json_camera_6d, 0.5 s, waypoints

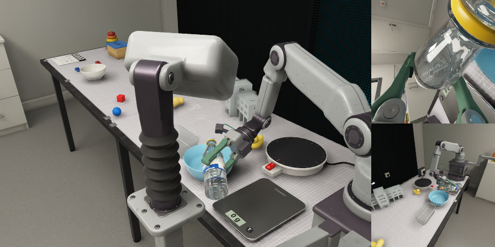R 77 128 982, -71 65 -28, 40 69 60, 61. Camera 1442, -5 -88 -47
{"arm": {"position": [0.077, 0.128, 0.982], "rotation": [-0.582, -0.317, 0.749, 0.396, 0.694, 0.601], "gripper": 0.061}}

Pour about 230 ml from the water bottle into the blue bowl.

{"arm": {"position": [0.077, 0.128, 0.982], "rotation": [-0.581, -0.299, 0.757, 0.401, 0.705, 0.585], "gripper": 0.055}}
